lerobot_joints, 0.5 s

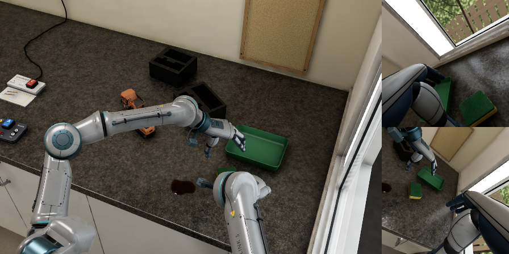R joints 145 28 66 95 91 76 -158, 525 0 1157, 0 0 -100, 94 33 0, 93, tips 15 -10 122, 21 103 119, 4 105 123, -13 105 119, -28 101 98. L joints 138 43 41 79 -30 -48 -6, 667 217 1067, 13 -7 -99, -83 53 -15, 93, tips 15 10 122, 21 -103 119, 4 -105 123, -13 -106 119, -28 -102 98. Torso joints 747. Camera 41 -384 2057, 44 54 -72, 78 -62 0
{"right_j1.pos": 144.9, "right_j2.pos": 28.1, "right_j3.pos": 65.7, "right_j4.pos": 95.1, "right_j5.pos": 91.2, "right_j6.pos": 76.0, "right_j7.pos": -158.2, "right_grip.pos": 100, "right_thumb_x.pos": 14.8, "right_thumb_y.pos": -9.7, "right_thumb_z.pos": 122.0, "right_index_x.pos": 21.3, "right_index_y.pos": 103.4, "right_index_z.pos": 119.1, "right_middle_x.pos": 3.9, "right_middle_y.pos": 104.9, "right_middle_z.pos": 122.9, "right_ring_x.pos": -12.6, "right_ring_y.pos": 105.4, "right_ring_z.pos": 119.5, "right_little_x.pos": -28.4, "right_little_y.pos": 101.5, "right_little_z.pos": 98.4, "left_j1.pos": 137.7, "left_j2.pos": 43.0, "left_j3.pos": 40.6, "left_j4.pos": 79.2, "left_j5.pos": -29.9, "left_j6.pos": -48.2, "left_j7.pos": -6.4, "left_grip.pos": 100, "left_thumb_x.pos": 15.0, "left_thumb_y.pos": 9.8, "left_thumb_z.pos": 122.0, "left_index_x.pos": 21.2, "left_index_y.pos": -103.5, "left_index_z.pos": 119.0, "left_middle_x.pos": 4.0, "left_middle_y.pos": -105.0, "left_middle_z.pos": 122.9, "left_ring_x.pos": -12.5, "left_ring_y.pos": -105.6, "left_ring_z.pos": 119.4, "left_little_x.pos": -28.3, "left_little_y.pos": -101.6, "left_little_z.pos": 98.4, "t1.pos": 746.6}

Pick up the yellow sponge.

{"right_j1.pos": 144.9, "right_j2.pos": 28.1, "right_j3.pos": 65.7, "right_j4.pos": 95.1, "right_j5.pos": 91.2, "right_j6.pos": 75.9, "right_j7.pos": -158.1, "right_grip.pos": 100, "right_thumb_x.pos": 14.8, "right_thumb_y.pos": -9.7, "right_thumb_z.pos": 122.0, "right_index_x.pos": 21.3, "right_index_y.pos": 103.4, "right_index_z.pos": 119.1, "right_middle_x.pos": 3.9, "right_middle_y.pos": 104.9, "right_middle_z.pos": 122.9, "right_ring_x.pos": -12.6, "right_ring_y.pos": 105.3, "right_ring_z.pos": 119.5, "right_little_x.pos": -28.4, "right_little_y.pos": 101.5, "right_little_z.pos": 98.4, "left_j1.pos": 133.0, "left_j2.pos": 35.7, "left_j3.pos": 39.8, "left_j4.pos": 74.9, "left_j5.pos": -26.9, "left_j6.pos": -52.5, "left_j7.pos": -4.2, "left_grip.pos": 100, "left_thumb_x.pos": 15.0, "left_thumb_y.pos": 9.7, "left_thumb_z.pos": 122.0, "left_index_x.pos": 21.3, "left_index_y.pos": -103.4, "left_index_z.pos": 119.0, "left_middle_x.pos": 3.9, "left_middle_y.pos": -104.9, "left_middle_z.pos": 122.9, "left_ring_x.pos": -12.6, "left_ring_y.pos": -105.6, "left_ring_z.pos": 119.4, "left_little_x.pos": -28.3, "left_little_y.pos": -101.5, "left_little_z.pos": 98.4, "t1.pos": 746.7}
